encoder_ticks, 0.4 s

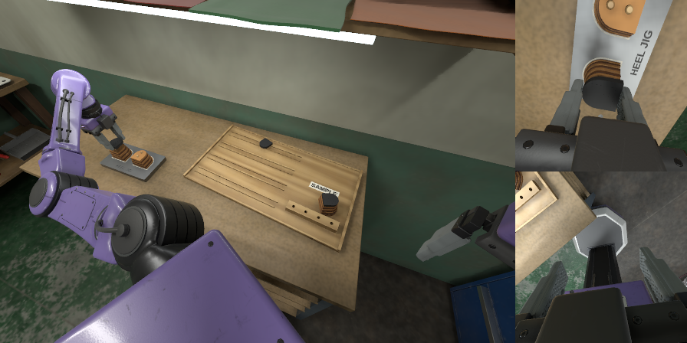R joints 169 25 54 114 5 -96 88, 326 -66 328, 0 0 -100, 0 -100 0, 94. L joints 121 126 91 65 -69 -130 -79, 64 807 90, 5 1 -100, -87 -49 -4, 45. Torso joints 707. Base. Head 50 51. Camera 99 59 597, 41 48 -78, 77 -64 0
3966,2328,2661,3347,2106,955,3045,94,3427,3485,3083,2785,1260,567,1153,45,707,0,0,2048,2616,2627

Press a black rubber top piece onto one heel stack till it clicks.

3966,2327,2661,3346,2107,954,3045,94,3451,3481,3073,2762,1222,588,1114,35,707,0,0,2048,2615,2627
